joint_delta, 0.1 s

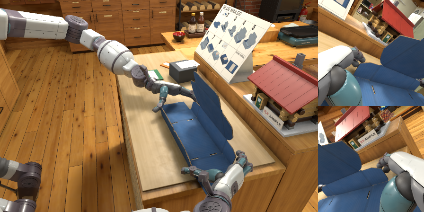R joints 57 36 -8 74 101 -61 7, 828 -319 822, -4 93 -38, 100 4 0, 119, tips 20 -39 134, 30 154 136, 6 155 137. L joints 99 43 -95 92 138 4 12, 822 -15 823, 1 -93 -38, -100 -1 0, 119, tips 20 39 134, 30 -154 136, 6 -155 137. Torso joints 385. Base. Camera 538 -760 1388, 21 79 -57, 96 -26 -1

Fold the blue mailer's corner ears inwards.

R496499500506496508506500t501502501i500500500m500500500 L507498489503505513501500t502499502i501499500m500500500 B500500500
